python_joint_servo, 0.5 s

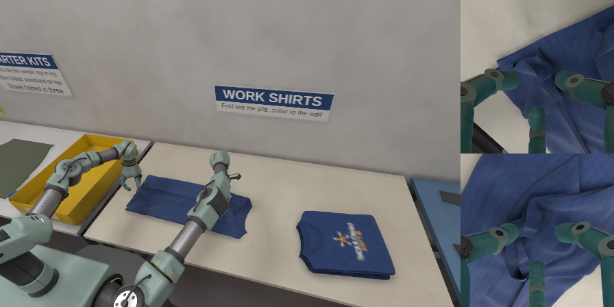R joints 97 21 -120 43 -93 97 -11, 643 -263 83, -9 1 -100, -100 2 9, 43, tips 0 -30 147, 26 15 147, -26 15 147. L joints 97 17 -125 47 -88 104 -10, 599 219 78, -26 0 -97, 97 2 -26, 41, tips 0 29 146, 25 -14 146, -25 -14 147. Torso joints 327. Base. Camera -67 -540 1045, 72 22 -66, 26 -97 -4
right.servo_j([1.685, 0.361, -2.094, 0.755, -1.617, 1.692, -0.192])
right.gripper.move(0.043)
right.move_thumb(0.000, -0.030, 0.147)
right.move_index(0.026, 0.015, 0.147)
right.move_middle(-0.026, 0.015, 0.147)
left.servo_j([1.701, 0.298, -2.179, 0.816, -1.537, 1.809, -0.169])
left.gripper.move(0.041)
left.move_thumb(0.000, 0.029, 0.146)
left.move_index(0.025, -0.014, 0.146)
left.move_middle(-0.025, -0.014, 0.147)
torso.move(0.327)
base.move(0.000, 0.000, 0.000)

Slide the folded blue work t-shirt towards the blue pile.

right.servo_j([1.851, 0.594, -2.091, 1.159, -1.676, 1.639, 0.258])
right.move_index(0.026, 0.014, 0.147)
right.move_middle(-0.026, 0.014, 0.146)
left.servo_j([1.817, 0.434, -2.136, 1.040, -1.576, 1.669, 0.168])
